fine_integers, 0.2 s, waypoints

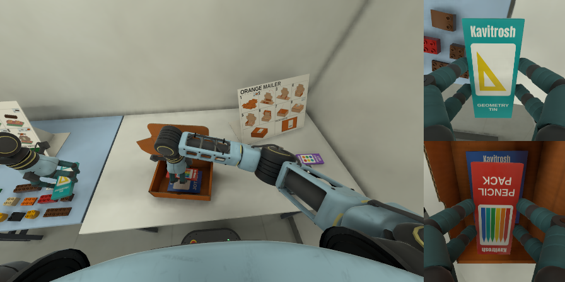R 371 102 109, 0 0 -100, 99 -14 0, 44, tips 19 -28 130, 19 32 131, -19 30 131, -19 -30 131. L 365 533 140, 0 0 -100, 24 -97 0, 50, tips 19 32 130, 19 -35 131, -19 -35 131, -19 32 131. Base. Head -4 54. Camera 126 -1 654, 59 -4 -81, -7 -100 0
37066,10244,10869,-23649,-20630,32,4361,1860,-2813,13042,1857,3168,13107,-1857,3029,13074,-1857,-2961,13062,36500,53328,13968,31153,3844,-22,5031,1880,3184,13050,1857,-3468,13094,-1857,-3459,13085,-1857,3194,13071,0,0,0,-704,9366

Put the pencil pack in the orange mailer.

37707,10137,6022,-23615,-20720,-2,2875,1860,-1489,12728,1857,922,12579,-1857,877,12476,-1857,-1046,12556,36482,53273,14029,31132,3821,-21,3514,1878,1879,12756,1857,-1360,12690,-1857,-1452,12682,-1857,1191,12573,27,-53,13,-711,9365
